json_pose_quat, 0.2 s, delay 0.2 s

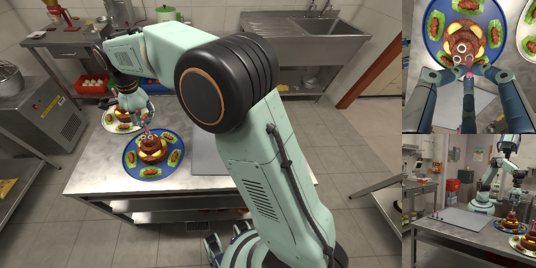R 501 257 1060, 0 0 -100, 92 -38 0, 8, tips 0 -12 146, 11 6 147, -10 5 147. Base. Head -20 52. Camera 45 185 1497, 59 -21 -78, -34 -94 0
{"arm": {"position": [0.501, 0.257, 1.060], "rotation": [0.000, 0.831, 0.557, 0.001], "gripper": 0.008, "thumb": [0.000, -0.012, 0.146], "index": [0.011, 0.006, 0.147], "middle": [-0.010, 0.005, 0.147]}, "base": [0.000, 0.000, 0.000], "head": [-0.342, 0.899]}

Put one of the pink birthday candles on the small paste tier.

{"arm": {"position": [0.501, 0.257, 1.052], "gripper": 0.000, "thumb": [0.000, -0.008, 0.144], "index": [0.006, 0.003, 0.144], "middle": [-0.005, 0.002, 0.144]}}
